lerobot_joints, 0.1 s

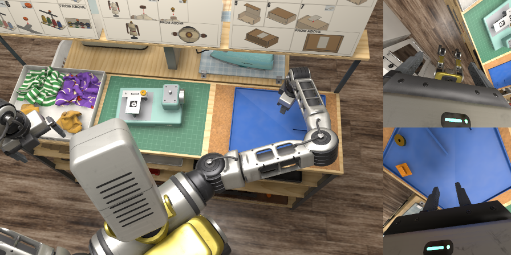R joints 68 122 -89 92 -78 73 -48, 139 -648 104, 0 1 -100, -26 96 1, 39. L joints 126 29 -83 86 -57 114 -114, 386 118 422, 0 0 -100, 0 -100 0, 110. Torso joints 447. Base. Camera -152 -64 1236, 36 -20 -91, -60 -80 -7
{"right_j1.pos": 68.1, "right_j2.pos": 122.4, "right_j3.pos": -88.6, "right_j4.pos": 91.5, "right_j5.pos": -78.2, "right_j6.pos": 73.1, "right_j7.pos": -47.8, "right_grip.pos": 36, "left_j1.pos": 126.3, "left_j2.pos": 28.8, "left_j3.pos": -83.4, "left_j4.pos": 85.9, "left_j5.pos": -57.5, "left_j6.pos": 114.2, "left_j7.pos": -113.7, "left_grip.pos": 100, "t1.pos": 446.7, "forward.pos": 0.0, "left.pos": 0.0, "turn_left.pos": 0.0}

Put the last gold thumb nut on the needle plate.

{"right_j1.pos": 71.3, "right_j2.pos": 121.5, "right_j3.pos": -93.8, "right_j4.pos": 78.5, "right_j5.pos": -76.1, "right_j6.pos": 72.8, "right_j7.pos": -72.6, "right_grip.pos": 36, "left_j1.pos": 126.3, "left_j2.pos": 28.7, "left_j3.pos": -83.4, "left_j4.pos": 85.9, "left_j5.pos": -57.5, "left_j6.pos": 114.2, "left_j7.pos": -113.7, "left_grip.pos": 100, "t1.pos": 446.9, "forward.pos": -0.2, "left.pos": 0.0, "turn_left.pos": 0.0}
